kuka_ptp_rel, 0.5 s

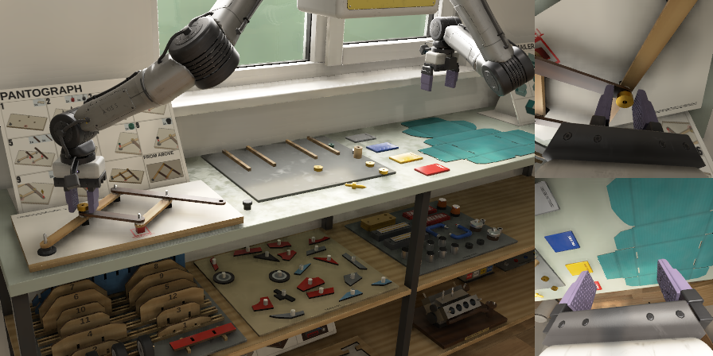R joints -36 17 35 132 33 -106 -12, 165 -447 189, 0 0 -100, 0 -100 0, 94. L joints -50 41 36 77 64 -62 -72, 43 698 67, 0 0 -100, 52 86 0, 32. Torso joints 502. Base. Camera -1130 929 600, 80 -47 -38, -50 -87 2

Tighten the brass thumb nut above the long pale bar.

R: PTP_REL {A1 -0.04, A2 0.03, A3 0.08, A4 -0.01, A5 0.05, A6 0.00, A7 -0.04}
L: PTP_REL {A1 6.37, A2 -6.41, A3 7.46, A4 0.28, A5 -8.58, A6 -7.33, A7 53.30}
